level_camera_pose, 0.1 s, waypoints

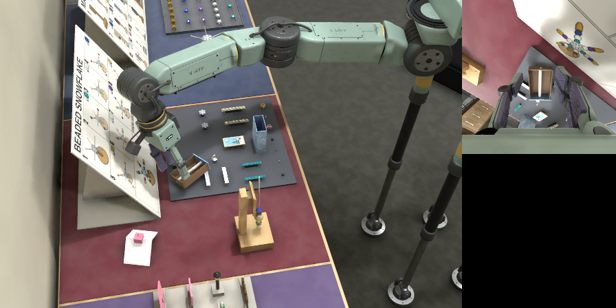R -138 1049 875, 24 97 -7, -67 22 71, 59. Base. Camera 1110, 0 75 66, 100 0 0
R465762469524597493433522571059 B500500500

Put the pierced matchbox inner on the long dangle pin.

R465764469 B500499500
